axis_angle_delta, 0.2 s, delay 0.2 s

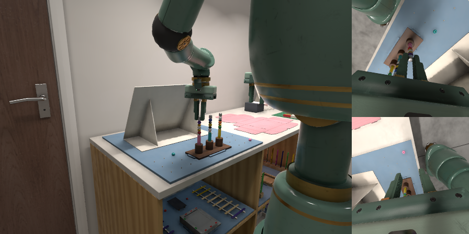R 378 -287 1010, 0 0 -100, -100 -8 0, 40. L 417 1 964, 0 1 -100, 87 49 1, 13. Base. Camera -174 499 1142, 81 -53 -23, -55 -84 0

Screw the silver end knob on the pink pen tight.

left position: 0.0 0.0 0.0; gripper: 2.8
base: 0.0 0.0 0.0
